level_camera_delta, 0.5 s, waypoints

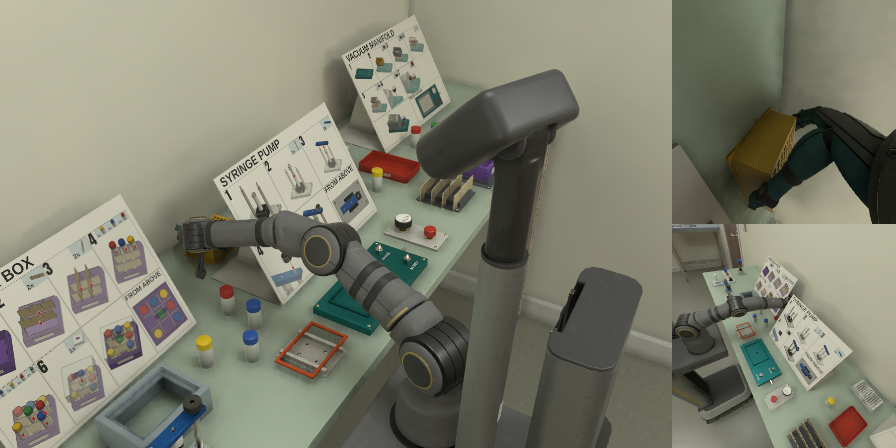R -308 942 1323, 36 66 66, -88 0 48, 81, tips 12 -17 100, 18 96 100, 3 96 102. Base. Camera 974, 0 56 83, 100 1 0

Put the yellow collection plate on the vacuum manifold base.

R495499491t500500501i500499501 B500500500
